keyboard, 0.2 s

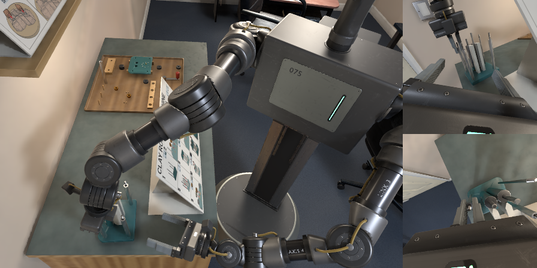R -245 781 307, -26 97 4, 15 0 99, 13. L -68 799 297, -95 0 30, 26 50 83, 110. Base. Camera 920, 5 77 64, 100 -7 0

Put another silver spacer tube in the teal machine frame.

R> f2 x12
